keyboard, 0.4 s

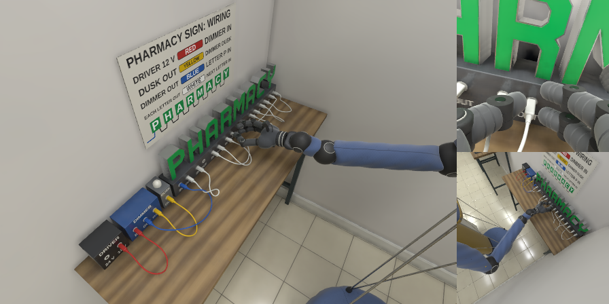R 54 715 805, -82 27 51, 49 -13 86, 13, tips 0 -18 177, 15 17 178, -15 17 178. Base. Camera 1608, 1 72 69, 100 -1 0

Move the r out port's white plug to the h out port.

> a5 f8 w3
